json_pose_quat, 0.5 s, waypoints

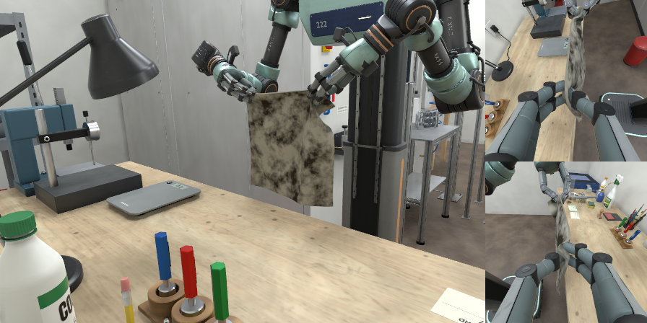R 424 -103 1179, 13 87 -48, 99 -7 13, 0, tips 0 -7 146, 12 3 147, -12 5 147. L 423 104 1179, 26 -69 -67, -96 -11 -25, 0, tips 0 5 146, 12 -6 147, -12 -5 147. Camera 1083 530 1241, -68 -69 -26, -70 71 -5
{"right": {"position": [0.424, -0.103, 1.179], "rotation": [0.306, -0.607, -0.609, -0.410], "gripper": 0.000, "thumb": [0.000, -0.007, 0.146], "index": [0.012, 0.003, 0.147], "middle": [-0.012, 0.005, 0.147]}, "left": {"position": [0.423, 0.104, 1.179], "rotation": [0.170, 0.647, -0.646, 0.367], "gripper": 0.000, "thumb": [0.000, 0.005, 0.146], "index": [0.012, -0.006, 0.147], "middle": [-0.012, -0.005, 0.147]}}

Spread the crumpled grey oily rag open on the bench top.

{"right": {"position": [0.423, -0.104, 1.179], "rotation": [0.306, -0.606, -0.608, -0.411], "thumb": [0.000, 0.023, 0.126], "index": [0.012, -0.021, 0.132], "middle": [-0.012, -0.021, 0.132]}, "left": {"position": [0.424, 0.104, 1.179], "rotation": [0.170, 0.646, -0.647, 0.367], "thumb": [0.000, -0.025, 0.126], "index": [0.012, 0.018, 0.134], "middle": [-0.012, 0.018, 0.134]}}
